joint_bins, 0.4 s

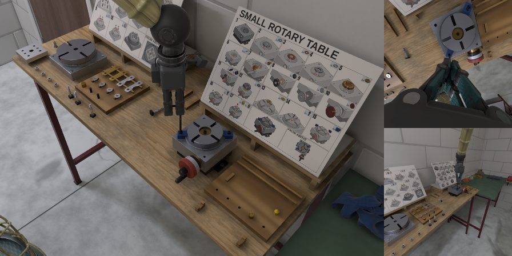R joints 141 -5 -36 108 -143 47 -9, 657 -478 1045, 0 0 -100, -71 -71 0, 4. Torso joints 655. Base. Camera 181 -946 1650, 53 45 -71, 65 -76 0

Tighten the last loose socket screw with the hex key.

127 129 126 128 129 128 18 0 128 128 128 128
